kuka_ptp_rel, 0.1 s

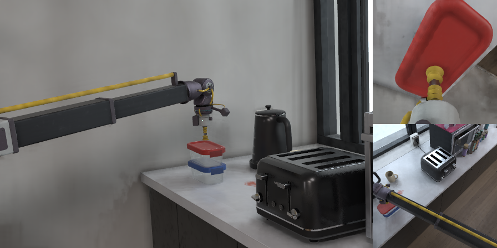R joints -64 93 318 301 0 -94 64, 530 987 153, 0 0 -100, 0 -100 0, 40. Torso joints 680. Camera 1256 -1017 556, -37 92 -16, 93 36 -6

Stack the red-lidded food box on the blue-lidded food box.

PTP_REL {A1 0.00, A2 0.79, A3 0.0, A4 1.4, A5 0.00, A6 -0.79, A7 0.00}
